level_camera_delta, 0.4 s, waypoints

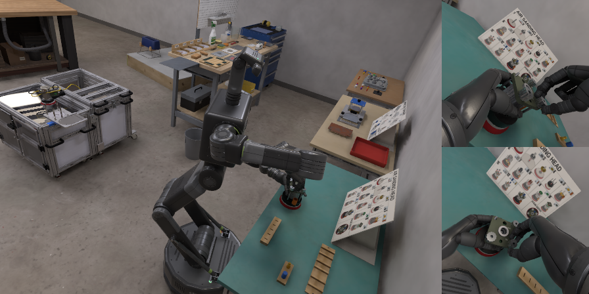R 484 893 1033, 0 100 0, 96 0 -28, 19, tips 14 28 125, 25 62 126, 6 62 126, -10 40 66, -22 39 59. L 515 944 1059, 13 9 -99, -99 -1 -13, 58, tips 4 -10 126, 28 -86 128, 2 -79 133, -13 -118 118, -30 -109 99. Base. Camera 1840, 8 56 82, 99 -14 0

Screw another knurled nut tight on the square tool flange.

R500501500500592500483t502515496i498492498m500492497r500500499l501500500 L500500500500500499485t502465497i497520499m500514497r500500500l499499499 B500500500
